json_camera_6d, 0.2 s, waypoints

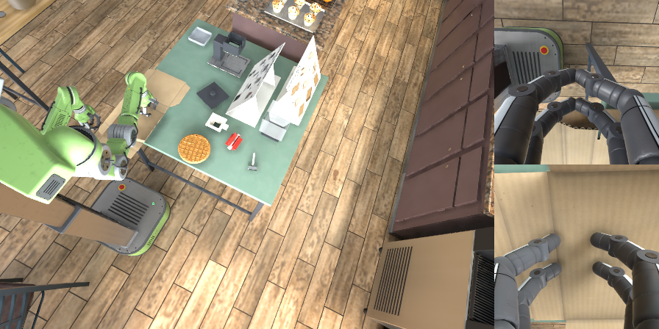R -558 -312 1455, -11 36 93, -42 83 -37, 30, tips 18 -24 146, 18 22 146, -18 26 146, -18 -26 146. L -816 -213 1364, -10 37 92, 43 -82 37, 0, tips 18 3 146, 18 -6 146, -18 -5 146, -18 4 146. Base. Camera 2064, 11 -37 -92
{"right": {"position": [-0.558, -0.312, 1.455], "rotation": [0.903, 0.425, -0.060, -0.415, 0.830, -0.372], "gripper": 0.030, "thumb": [0.018, -0.024, 0.146], "index": [0.018, 0.022, 0.146], "middle": [-0.018, 0.026, 0.146], "ring": [-0.018, -0.026, 0.146]}, "left": {"position": [-0.816, -0.213, 1.364], "rotation": [-0.899, -0.432, 0.072, 0.426, -0.824, 0.374], "gripper": 0.000, "thumb": [0.018, 0.003, 0.146], "index": [0.018, -0.006, 0.146], "middle": [-0.018, -0.005, 0.146], "ring": [-0.018, 0.004, 0.146]}, "base": [0.000, 0.000, 0.000]}

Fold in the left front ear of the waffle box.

{"right": {"position": [-0.559, -0.304, 1.466], "rotation": [0.902, 0.426, -0.069, -0.419, 0.826, -0.377], "gripper": 0.042, "thumb": [0.018, -0.026, 0.147], "index": [0.018, 0.032, 0.148], "middle": [-0.018, 0.023, 0.147], "ring": [-0.018, -0.033, 0.148]}, "left": {"position": [-0.805, -0.198, 1.359], "rotation": [-0.900, -0.431, 0.073, 0.425, -0.823, 0.378], "gripper": 0.000, "thumb": [0.018, -0.021, 0.129], "index": [0.018, 0.030, 0.121], "middle": [-0.018, 0.030, 0.121], "ring": [-0.018, -0.032, 0.120]}, "base": [0.000, 0.000, 0.000]}
